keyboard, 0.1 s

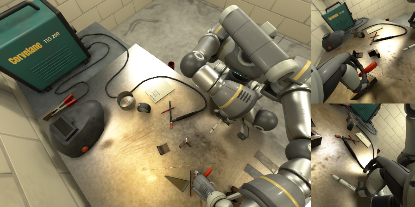R 253 664 213, 0 100 0, -66 0 75, 16, tips 14 20 91, 14 59 92, 6 37 62, -8 34 56, -17 33 50. L 130 633 -34, 21 96 17, 78 -6 -63, 0, tips 15 -30 90, 16 -47 91, 5 -38 53, -9 -36 47, -18 -35 42. Camera 745, -8 90 42, 100 9 0

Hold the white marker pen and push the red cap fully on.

R> d1 f8 L> a1 s5 q3 l1
